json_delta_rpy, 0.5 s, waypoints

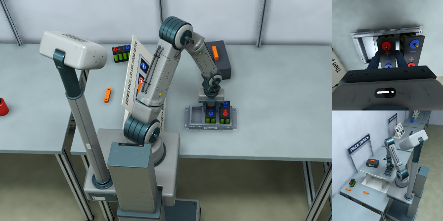R 359 -253 71, 0 0 -100, 3 -100 0, 44. Base. Camera -894 -258 1660, 61 10 -79, 10 -99 -5

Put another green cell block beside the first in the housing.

{"arm": {"position": {"x": 0.0, "y": -0.1, "z": -1.1}, "rotation": {"roll": 0.2, "pitch": -0.1, "yaw": 0.0}, "grip": 0.53}}
